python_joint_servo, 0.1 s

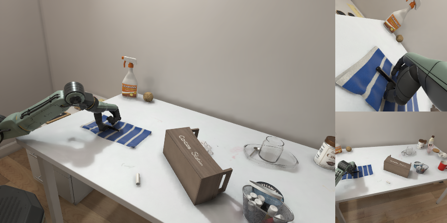R joints 6 16 109 24 -84 -49, 661 31 3, 26 -10 -96, 70 70 12, 14, tips 22 33 128, 23 79 131, 8 52 89, -13 48 79. Torso joints 459. Camera 619 -789 510, 33 83 -44, 94 -31 12
arm.servo_j([0.106, 0.273, 1.898, 0.425, -1.473, -0.850])
arm.gripper.move(0.014)
arm.move_thumb(0.022, 0.033, 0.128)
arm.move_index(0.023, 0.079, 0.131)
arm.move_middle(0.008, 0.052, 0.089)
arm.move_ring(-0.013, 0.048, 0.079)
torso.move(0.459)

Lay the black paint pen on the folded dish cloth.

arm.servo_j([0.106, 0.275, 1.901, 0.425, -1.477, -0.848])
arm.move_thumb(0.023, 0.032, 0.128)
arm.move_index(0.023, 0.079, 0.130)
arm.move_middle(0.008, 0.052, 0.090)
